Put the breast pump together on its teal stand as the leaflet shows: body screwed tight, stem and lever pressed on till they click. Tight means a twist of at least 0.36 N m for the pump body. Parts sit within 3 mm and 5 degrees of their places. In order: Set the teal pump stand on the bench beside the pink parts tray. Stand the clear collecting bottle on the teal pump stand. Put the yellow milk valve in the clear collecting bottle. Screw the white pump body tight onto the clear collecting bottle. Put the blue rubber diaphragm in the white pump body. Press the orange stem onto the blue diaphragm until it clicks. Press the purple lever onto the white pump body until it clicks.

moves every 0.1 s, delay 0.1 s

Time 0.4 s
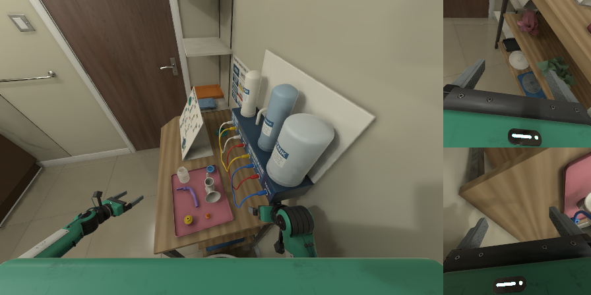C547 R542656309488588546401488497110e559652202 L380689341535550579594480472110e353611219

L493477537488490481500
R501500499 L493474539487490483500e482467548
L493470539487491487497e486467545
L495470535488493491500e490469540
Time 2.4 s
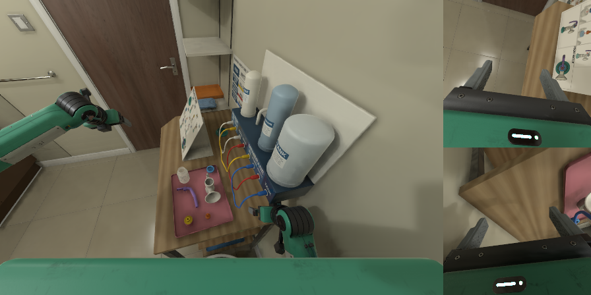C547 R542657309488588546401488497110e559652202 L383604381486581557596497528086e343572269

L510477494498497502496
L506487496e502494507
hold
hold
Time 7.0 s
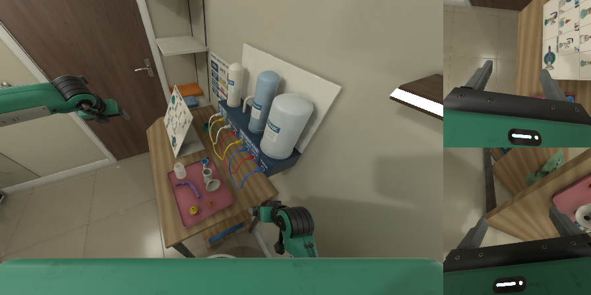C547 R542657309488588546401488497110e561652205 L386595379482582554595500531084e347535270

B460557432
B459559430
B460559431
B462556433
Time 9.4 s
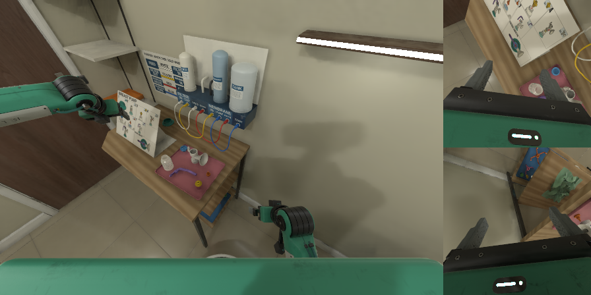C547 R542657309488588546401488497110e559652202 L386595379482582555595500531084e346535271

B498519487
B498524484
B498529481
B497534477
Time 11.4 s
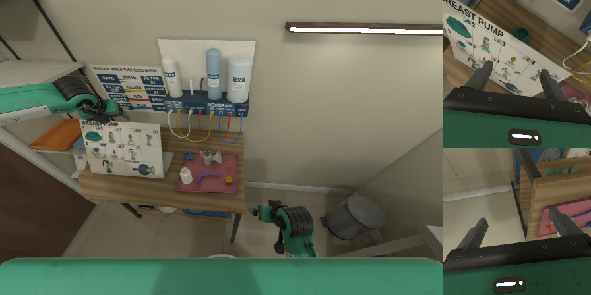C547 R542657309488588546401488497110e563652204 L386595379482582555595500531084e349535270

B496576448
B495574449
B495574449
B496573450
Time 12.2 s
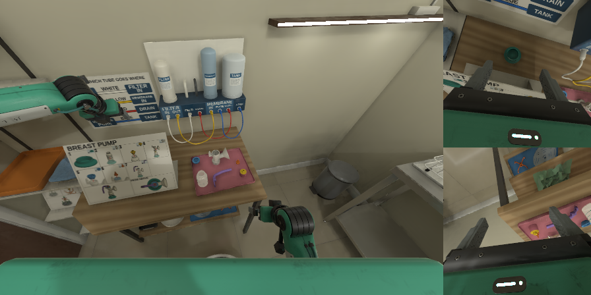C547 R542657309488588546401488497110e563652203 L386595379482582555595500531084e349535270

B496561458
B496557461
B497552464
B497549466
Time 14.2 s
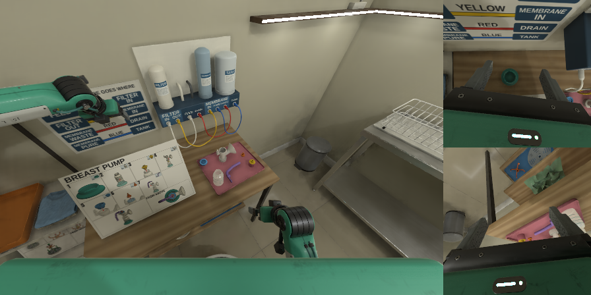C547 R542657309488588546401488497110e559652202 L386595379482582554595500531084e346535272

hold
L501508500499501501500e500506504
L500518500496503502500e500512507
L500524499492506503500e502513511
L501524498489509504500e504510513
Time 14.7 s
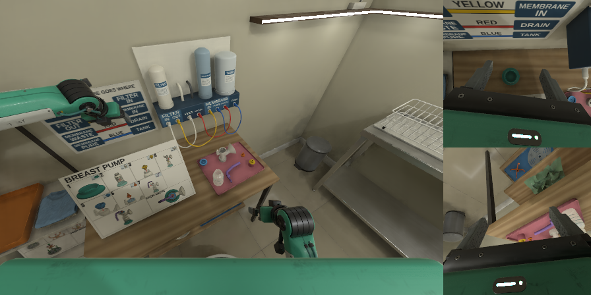C547 R542657309488588546401488497110e559652202 L386599379482583553596502529084e346538273

L502523497487510505500e506505515
L502522496486510505500e508502517
L501521496486511504500e509499517
L501521497487512503500
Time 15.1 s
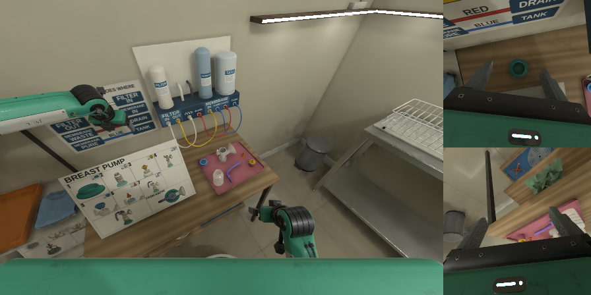C547 R542657309488588546401488497110e559652202 L386609378483590539598513514084e348540279

L501521497487512503500
L501521497486511503500
L501521497486511502500
L501521497487512501500
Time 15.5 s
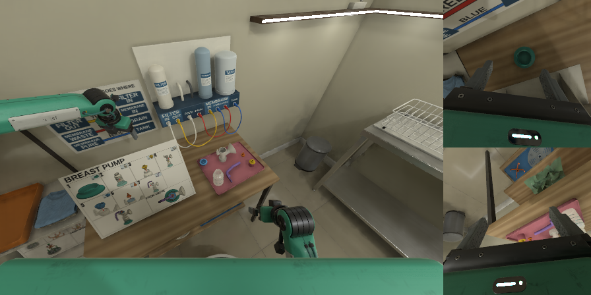C547 R542656309488588546401488497110e559652202 L386619377484596523598518494084e352541286

L501521496487512500500
L501521497487512500500
L501521497487512500500
L501521498487512499500
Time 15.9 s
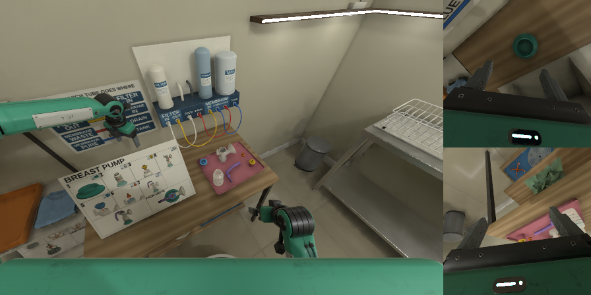C547 R542656309488588546401488497110e559652201 L386629376486599506595515473084e356543294

L502522497487512498500e515510520
L502525497488512498500e516511520
L501531496490510498500
L500536496492507498500
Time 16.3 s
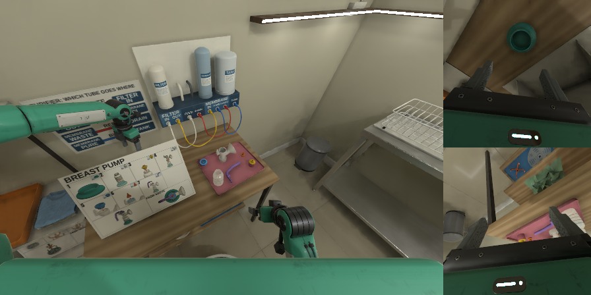C547 R542657309488588546401488497110e559652201 L386639376488599489589506454084e362548302

L500535498496504499500
L501530500
L501520499
L501512499
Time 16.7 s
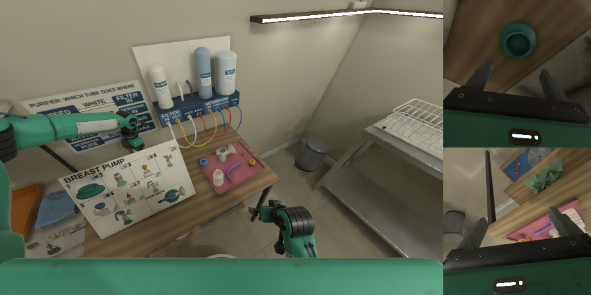C547 R542657308488588546401488497110e559652201 L386654375489598482585500448084e367556306

L500504499
L501501499500500500500
hold
L501498499
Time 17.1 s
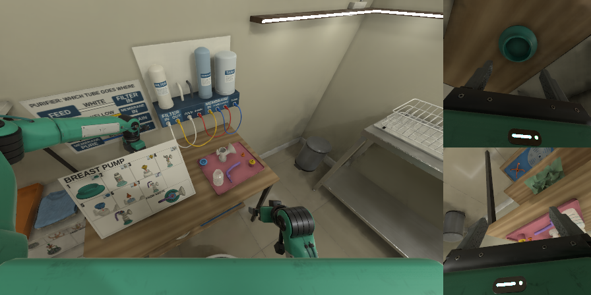C547 R542657309488588546401488497110e559652201 L386658375489598483585500448084e367558307

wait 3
L500498499
hold
L501498499
hold
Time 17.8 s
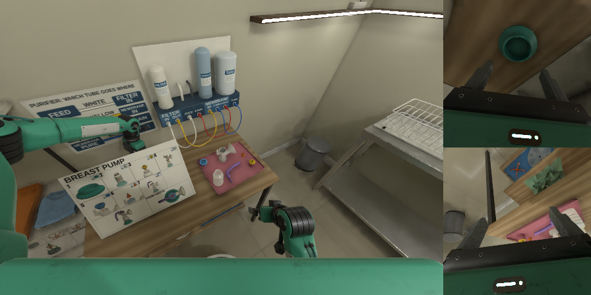C547 R542657309488588546401488497110e559652201 L386658375489598482585500448084e367558307

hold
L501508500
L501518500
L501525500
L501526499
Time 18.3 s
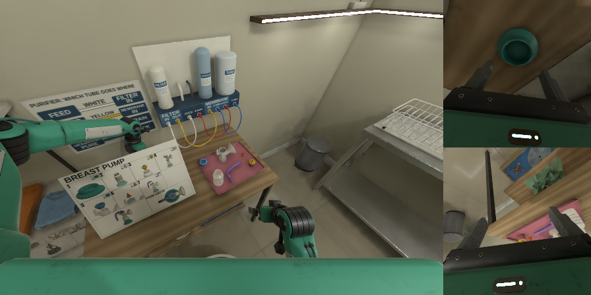C547 R542657309488588546401488497110e559652201 L386663375489598482585500448084e368560308

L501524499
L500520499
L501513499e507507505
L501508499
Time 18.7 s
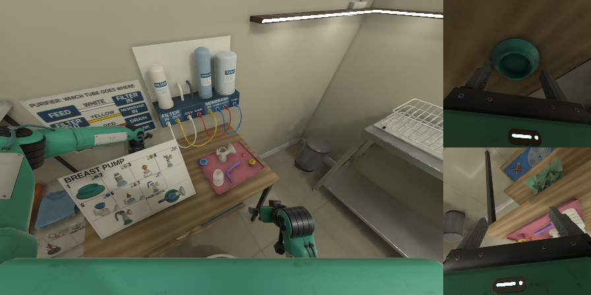C547 R542657309488588546401488497110e559652201 L386673375489598482585500448084e371567310

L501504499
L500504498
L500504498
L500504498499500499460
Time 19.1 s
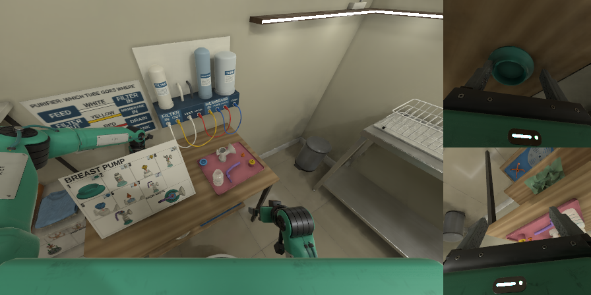C547 R542657309488588546401488497110e559652201 L385674376488598483585501448085e372567311

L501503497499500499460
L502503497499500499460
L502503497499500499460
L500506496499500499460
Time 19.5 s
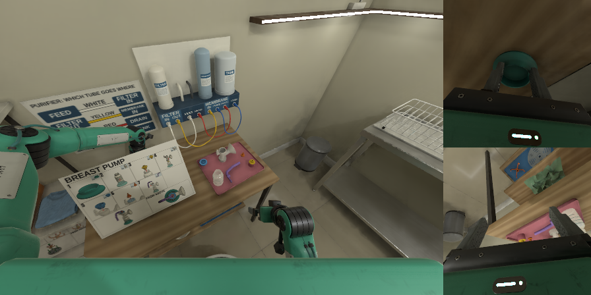C547 R542657309488588546401488497110e559652202 L385674377488598483585502448034e372567312

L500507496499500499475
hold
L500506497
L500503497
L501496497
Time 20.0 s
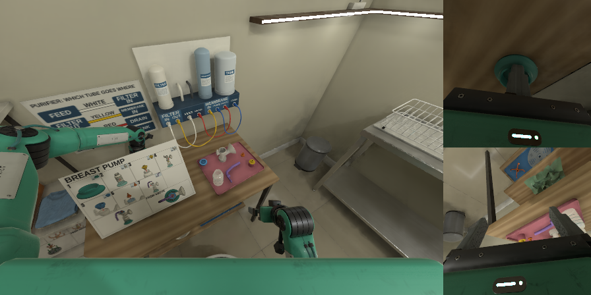C547 R542657309488588546401488497110e559652202 L385674376489598483585501448000e372567312

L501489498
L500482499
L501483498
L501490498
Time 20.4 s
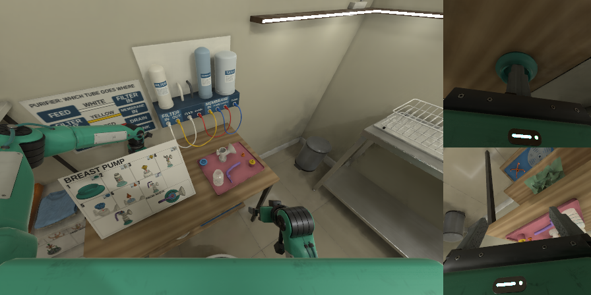C547 R542657308488588546401488497110e559652201 L386670375489598482585500448000e371565310

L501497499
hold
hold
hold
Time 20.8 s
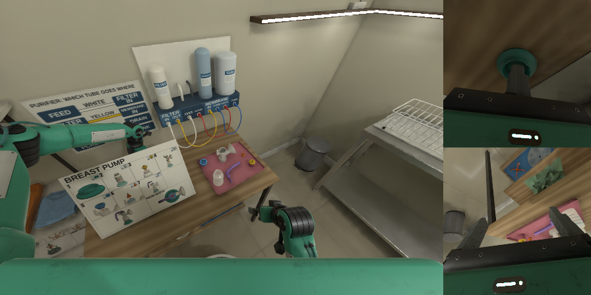C547 R542657309488588546401488497110e559652201 L386668375489598482585500448000e370564310

L499499494501499500540
L496499490501498500540
L494499488500498500540
L494500489500498500540
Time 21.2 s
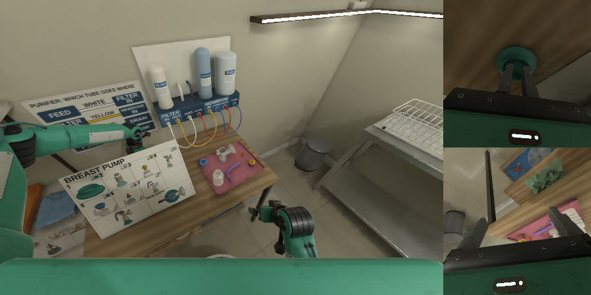C547 R542657308488588546401488497110e559652201 L385668373489598482586500449028e368563308

L496503490500498500538
L497505491
L498507494500499500500
L499509497500499500500
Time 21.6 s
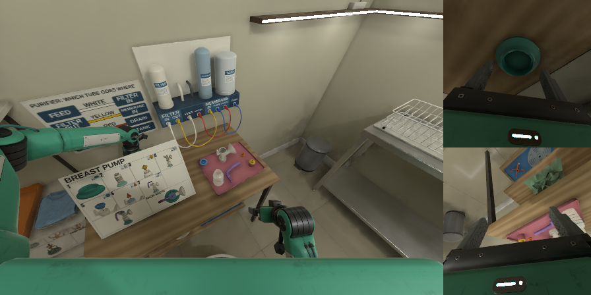C547 R542657309488588546401488497110e559652201 L382670370490598482587500451084e366563305

L500510498
L501509498
L501506499
L501503499
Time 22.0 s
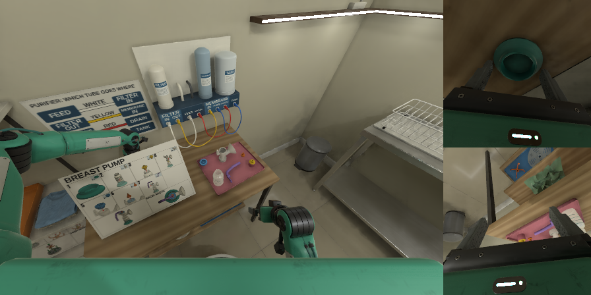C547 R542657309488588546401488497110e559652201 L382674369490598482588500452084e366566306

L501501499
hold
hold
L500499499500500500460
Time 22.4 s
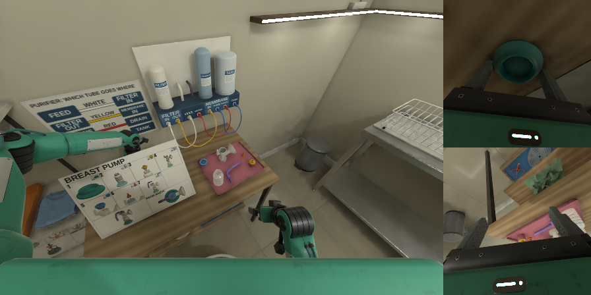C547 R542657309488588546401488497110e559652201 L382675369490598482588500452084e367567306

L500499499500500500460
L501499499500500500460
L501498499500500500490
L501498499500500500490
L501498499500500500490
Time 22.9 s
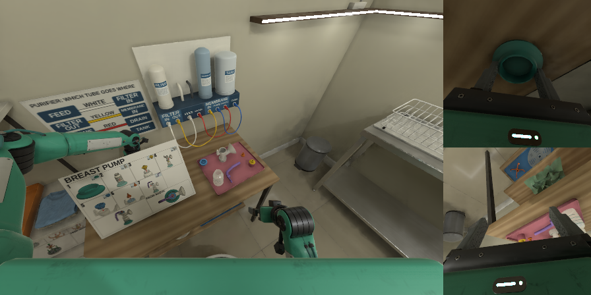C547 R542657309488588546401488497110e559652201 L382675369490598482588500452066e367567306

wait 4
L501493499
L501488499
L500485499
L500483499
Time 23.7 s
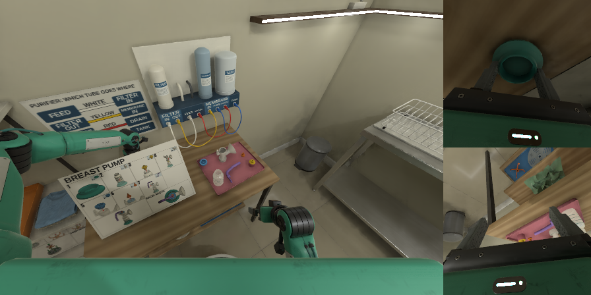C547 R542657309488588546401488497110e559652201 L382673369490598482588500452066e366565305

L501483499
L502485499e500490501
L501490500e501492501
Le501499501
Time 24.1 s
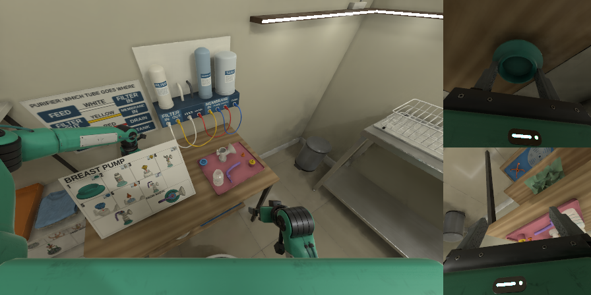C547 R542657309488588546401488497110e559652201 L382667369490598482588500452066e365561304

hold
hold
L502488499
L502475499
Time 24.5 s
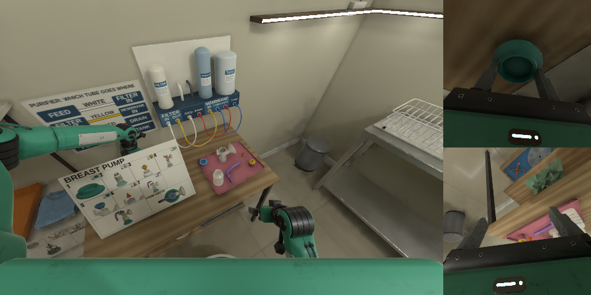C547 R542656309488588546401488497110e559652201 L382666369490598482588500452066e364561304

L503461499
L504453498
L505448499
L507446500e496476493
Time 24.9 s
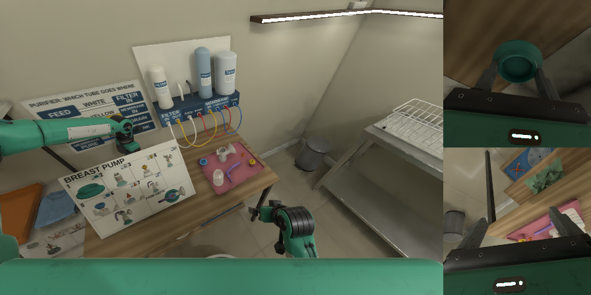C547 R542656309488588546401488497110e559652201 L383652369490598482588500452066e361554301

L509448500e498476494
L511448500e500477496
L514447499
L516447497
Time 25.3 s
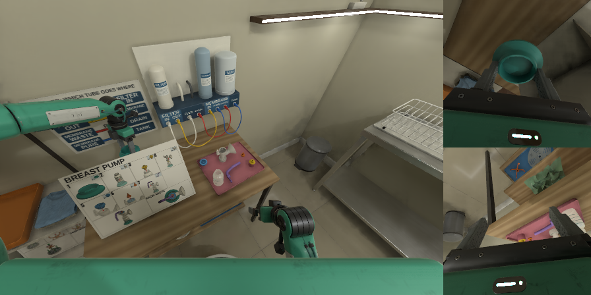C547 R542657309488588546401488497110e559652201 L386630369490598482588500452066e359544297

L521447494
L525449491
L529452487e504479497
L531457483e504480497
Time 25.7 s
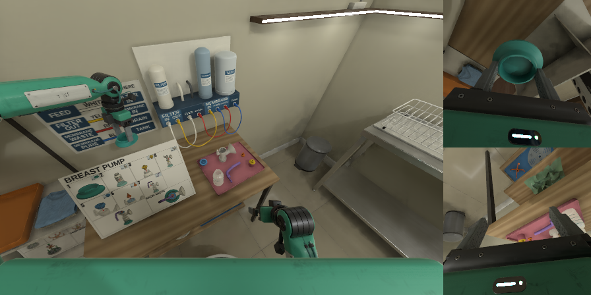C547 R542657309488588546401488497110e559652201 L394608367490598482588500452066e359536295

L534463478e504482497
L537470473500499500500
L539483469500497500500
L541496466499496500500
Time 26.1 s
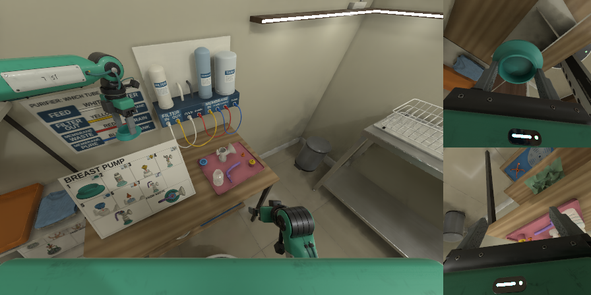C547 R542657309488588546401488497110e559652201 L408592359490598482588501453066e360528293

L542507465499496500500
L541515467500495500500e505498506
L538522468500495499500e507501509
L536526470500495499500e508503511
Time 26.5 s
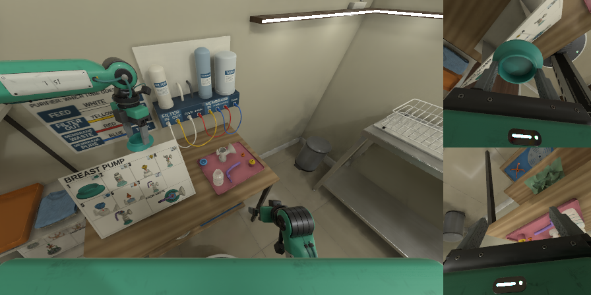C547 R542657309488588546401488497110e559652201 L425594345490598482591501458066e362526294

L534531473500495499500e512506516
L534535477500495500500
L533537479500495500500
L533539480500495499500
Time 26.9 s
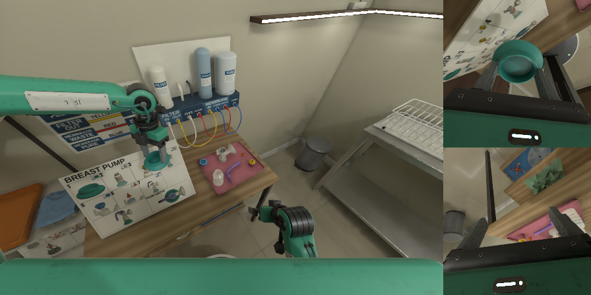C547 R542657309488588546401488497110e559652202 L440608334492598481594501465066e366528300

L532541480500496499500
L531541482500496500500e525515526
L532542485500496500500e530517528
L533543489500497499500e530521527
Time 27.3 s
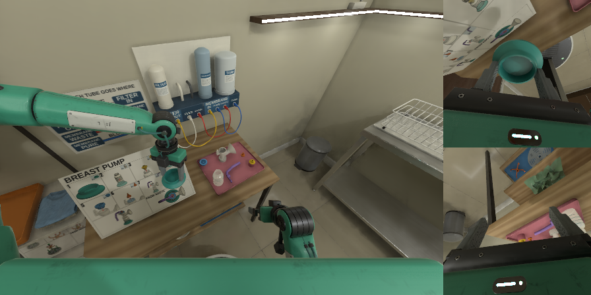C547 R542657309488588546401488497110e559652201 L453625326493598480596501471066e376534311

L531544492500497499500
L528544493501497500500
L527543495501498500500
L525544497
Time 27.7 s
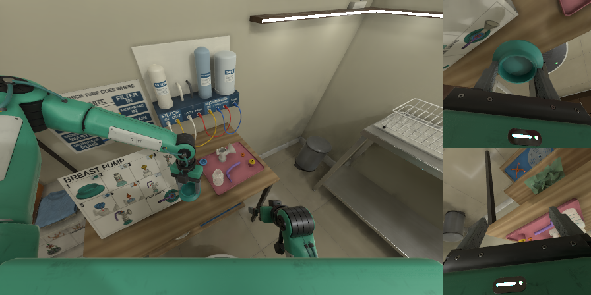C547 R542656309488588546401488497110e559652201 L466644322494598479597501475066e389544322

L522546499e530531515
L519547500
L513539502
L506528502
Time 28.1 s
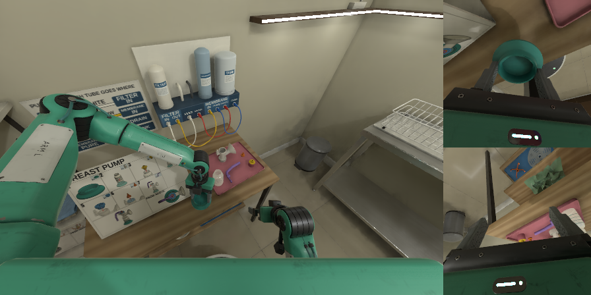C547 R542657309488588546401488497110e559652201 L476665322494598479597501476066e402558329

L502518501
L501512499
L501506499
L500504499500499500516
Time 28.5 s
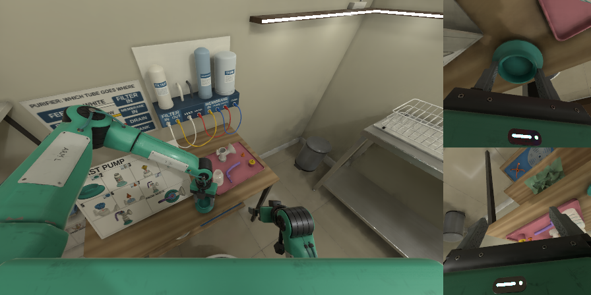C547 R542657309488588546401488497110e559652201 L477674322495598480597500476066e406565330

hold
hold
hold
hold
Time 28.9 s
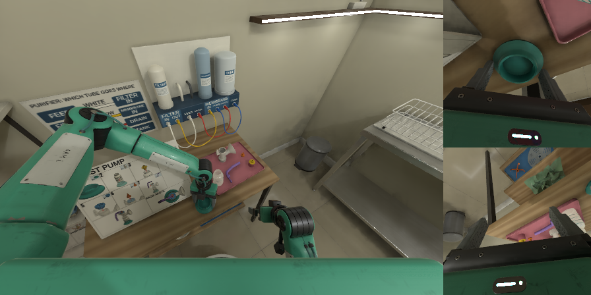C547 R542657309488588546401488497110e559652201 L477675322495598480597500477082e406566330

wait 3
L500500499
hold
L500500499
hold
hold
R498495506507494496500 L500491499
R496489515515488491500 L501483499500500498500
